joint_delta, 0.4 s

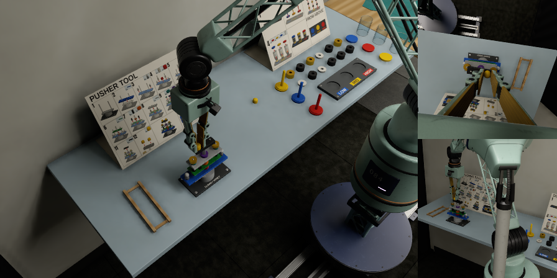R joints 33 32 97 0 51 57, 680 -423 209, 0 0 -100, 100 0 0, 23. Torso joints 105. Base. Camera 1187 209 1197, -42 -48 -77, -75 66 0

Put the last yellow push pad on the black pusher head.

R500500500500500500516 B500500500
